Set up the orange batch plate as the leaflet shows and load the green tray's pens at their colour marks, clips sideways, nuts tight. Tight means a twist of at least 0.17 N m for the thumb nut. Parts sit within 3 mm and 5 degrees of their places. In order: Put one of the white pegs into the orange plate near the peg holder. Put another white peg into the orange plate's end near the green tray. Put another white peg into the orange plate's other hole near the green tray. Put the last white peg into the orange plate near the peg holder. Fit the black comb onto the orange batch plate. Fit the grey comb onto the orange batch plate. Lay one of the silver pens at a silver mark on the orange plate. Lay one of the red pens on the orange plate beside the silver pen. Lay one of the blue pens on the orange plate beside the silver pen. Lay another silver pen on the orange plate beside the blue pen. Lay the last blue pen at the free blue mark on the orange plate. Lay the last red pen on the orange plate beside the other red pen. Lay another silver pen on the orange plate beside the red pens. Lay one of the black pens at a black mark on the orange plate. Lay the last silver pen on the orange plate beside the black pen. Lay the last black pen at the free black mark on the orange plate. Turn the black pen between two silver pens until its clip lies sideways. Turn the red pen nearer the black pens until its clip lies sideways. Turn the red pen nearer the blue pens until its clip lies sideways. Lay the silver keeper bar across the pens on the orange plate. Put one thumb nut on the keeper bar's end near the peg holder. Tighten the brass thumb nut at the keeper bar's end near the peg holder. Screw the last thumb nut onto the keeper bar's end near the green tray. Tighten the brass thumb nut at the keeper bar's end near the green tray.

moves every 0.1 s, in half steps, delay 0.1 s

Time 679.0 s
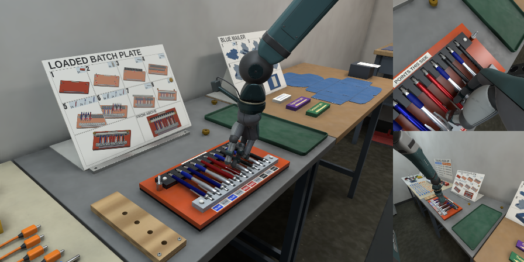C524 R526598421460580455553560560009t515530624i516564625m506544574e591472414

R493502492
R494504494500498500500
R495504496
R495504496
R495504496
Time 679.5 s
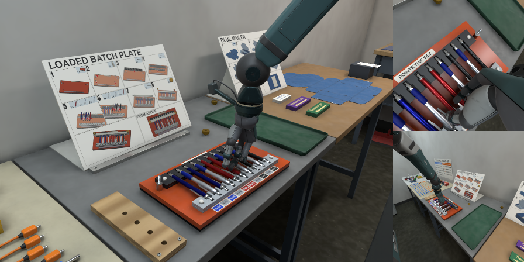C524 R525599419461580454552560561008t515530624i516563625m506544574e590473414

hold
R500492500
R500484500
R493482492
R487486485
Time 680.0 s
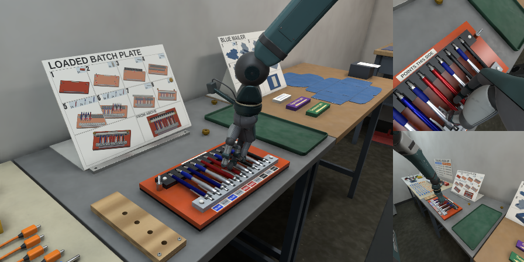C524 R524597419461580454552560561009t515530624i516563625m506544574e591472413

R483498482
R484508484
R493510492500502500500
R504510502
R507506508
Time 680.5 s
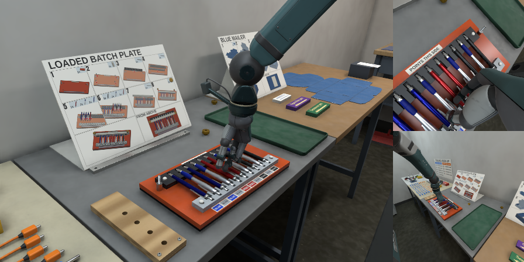C524 R521597415461580454552560560009t515530624i516563625m506544574e589474412

R508502509500502500500
R509502508
R509504508500502500500
R507504508
R505504504500502500500
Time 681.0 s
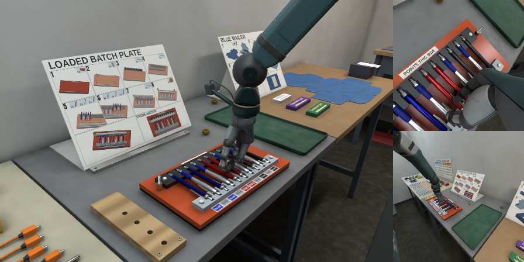C524 R523599418460580455553560560008t515530624i516563625m506544574e590473413

R504504502
hold
R501492502
R501482502
R500474500
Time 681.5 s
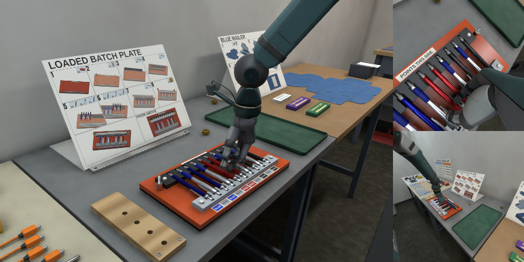C524 R524598418460580455554560559009t515530624i516563625m506544574e591472413

R500472500
R500482500
R500492500
hold
hold
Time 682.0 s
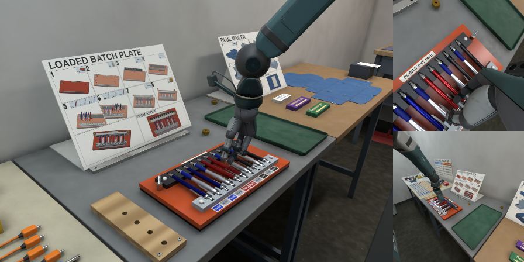C524 R524593418460580455554560559009t515530624i516563625m506544574e593470413

R520498495500488504500
R544496489501472511500
R564492487503460514500
R574490485506454515500
R580490482509450516500
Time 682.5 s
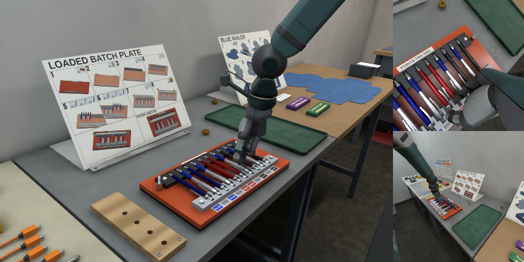C524 R534592416464578448534562571009t515530624i516563625m506544574e600462412

R581490481510448517500
R576490484511452515500
R567490487511458512500
R551492489509468508500
R536496491507476505500
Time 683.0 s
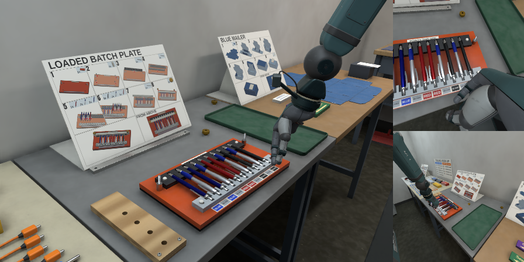C524 R555589412477579443491556582009t515530624i516563625m506544574e611453411

R519498494504488502500
R506498499501496502500
R502500499
hold
R497500502499504498500
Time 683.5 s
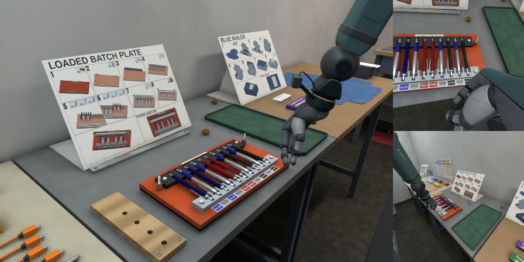C524 R559589411480580444483554582009t515530624i516563625m506544574e613452411

R486502520497516495500
R474504540492528491500
R462506558490542487500
R457506575489550485500
R458506584488554484500
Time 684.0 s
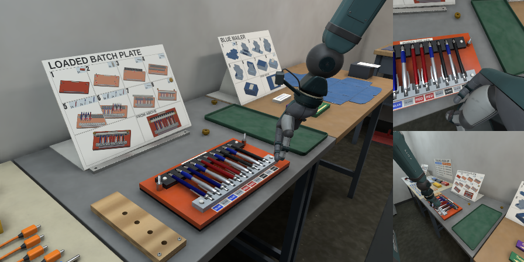C524 R552590420472579445508559580009t515530624i516563625m506544574e608456416

R462508586490556483500
R468510581491552484500
R475512569493542488500
R484520548495528491500
R492528526498516497500
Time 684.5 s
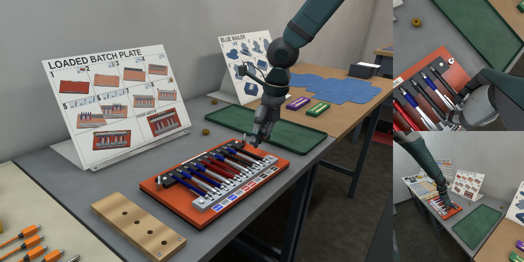C524 R542593441461580454550561562009t515530624i516563625m506544574e601464426

R496524509
R498516501500502500500
R499512498
R499512498
R498508497500498500500
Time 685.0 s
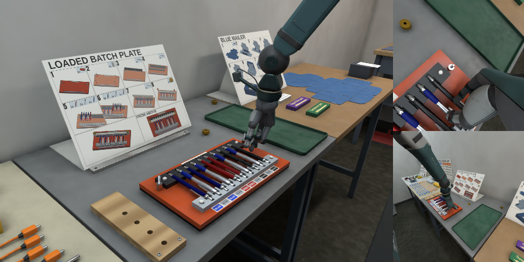C524 R541598443459580456554560559009t515530624i516563625m506544574e598468427

R497502495
R497502495i499502501
R495500496500498500500
R496494498i499503501
R495490496
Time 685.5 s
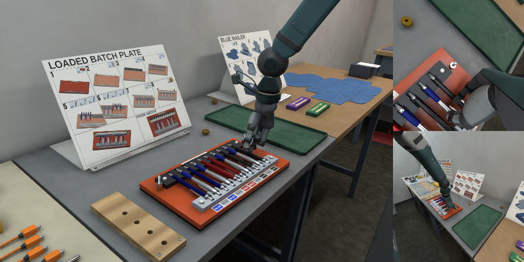C524 R541598442460580455553560560008t515530624i515562625m506544574e598468427

R487490485500502500500i500501500
R479494475
R482504480i500499500
R492510493
R496508498
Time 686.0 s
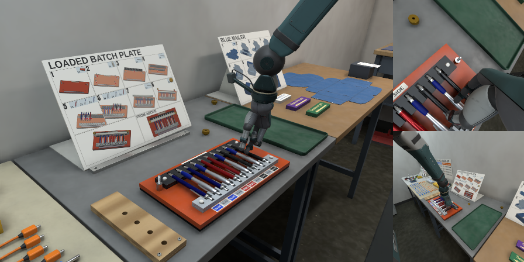C524 R537598438460580455554560559009t515530624i515563626m506544574e596469424

R498504497
R497502495i500502500
R495500496500498500500
R496494498
R498486497i500502500
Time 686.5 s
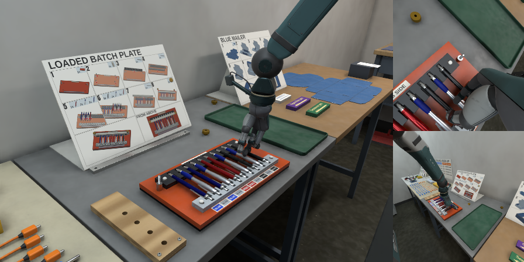C524 R536598438460580455553560560008t515530624i516563625m506544574e596469424

R499478498
R500474500i499500500
R500482500
R500492500
R500498500
